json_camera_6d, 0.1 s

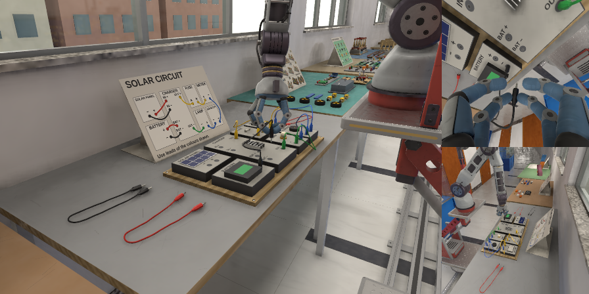R 144 -51 932, -4 100 1, 99 4 11, 22, tips 18 -20 131, 18 18 128, -18 10 144, -18 -13 146. Base. Camera 451, -1 -93 -37
{"arm": {"position": [0.144, -0.051, 0.932], "rotation": [-0.109, -0.014, 0.994, 0.993, 0.039, 0.109], "gripper": 0.022, "thumb": [0.018, -0.020, 0.131], "index": [0.018, 0.018, 0.128], "middle": [-0.018, 0.010, 0.144], "ring": [-0.018, -0.013, 0.146]}, "base": [0.000, 0.000, 0.000]}

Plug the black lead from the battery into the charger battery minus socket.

{"arm": {"position": [0.148, -0.041, 0.963], "rotation": [-0.031, 0.004, 1.000, 0.999, 0.034, 0.031], "gripper": 0.022, "thumb": [0.018, -0.020, 0.130], "index": [0.018, 0.017, 0.128], "middle": [-0.018, 0.002, 0.141], "ring": [-0.018, -0.005, 0.143]}, "base": [0.000, 0.000, 0.000]}
